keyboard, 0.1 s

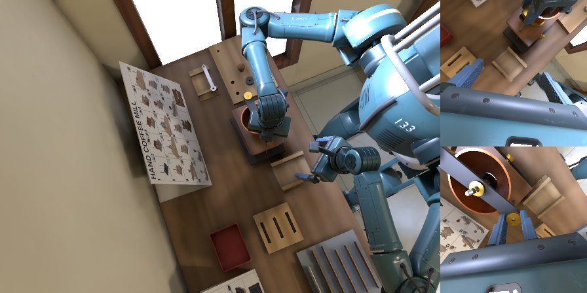R 53 1044 366, -1 100 0, 98 1 -22, 26. L 168 1003 279, -41 87 27, 55 0 84, 110. Base. Camera 1241, -8 95 31, 100 9 0

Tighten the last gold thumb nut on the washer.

R> e8 x3
